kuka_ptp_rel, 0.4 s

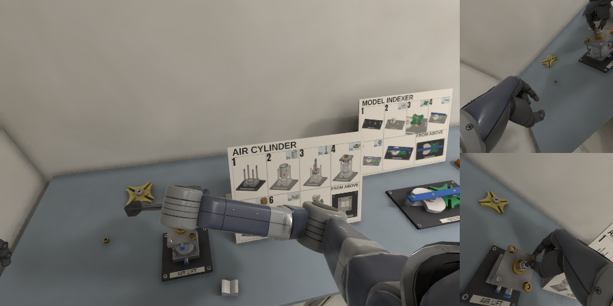R joints 16 50 -75 101 13 -104 78, 473 -28 127, 0 0 -100, 97 -26 0, 0, tips 15 36 123, 16 58 125, 7 44 68, -10 40 60, -21 40 54. L joints 98 85 -83 118 89 -61 -1, 397 334 232, 0 0 -100, -94 34 -1, 12, tips 15 -28 124, 15 -66 125, 7 -44 74, -10 -40 66, -21 -39 60. Torso joints 654. Base. Head -18 42. Camera 113 -24 672, 71 -23 -67, -31 -95 0

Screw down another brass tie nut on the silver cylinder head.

R: PTP_REL {A1 -0.39, A2 -0.17, A3 0.22, A4 -0.14, A5 -0.44, A6 -0.47, A7 1.05}
R: SET_thumb({thumb_x -0.4, thumb_y -4.0, thumb_z 3.0})
R: SET_index({index_x -1.1, index_y 4.2, index_z 3.1})
R: SET_middle({middle_x 0.1, middle_y 0.1, middle_z -2.6})
R: SET_ring({ring_x 0.0, ring_y 1.0, ring_z -1.5})
R: SET_little({little_x -0.5, little_y 1.3, little_z -1.2})
L: PTP_REL {A1 0.02, A2 -0.01, A3 0.00, A4 -0.02, A5 0.02, A6 0.00, A7 -0.05}
L: GRIP(11.1)
